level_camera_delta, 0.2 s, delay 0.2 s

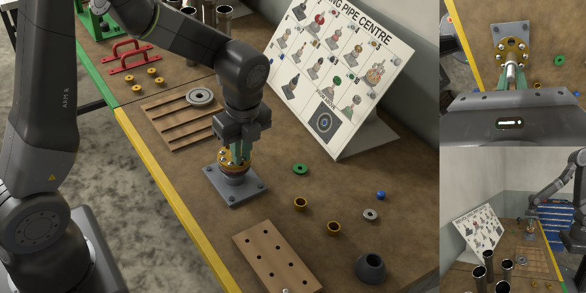R 31 706 703, 0 100 0, 87 0 49, 12. Base. Camera 809, -1 69 72, 100 2 0

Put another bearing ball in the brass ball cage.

R500501500500500500515 B500500500
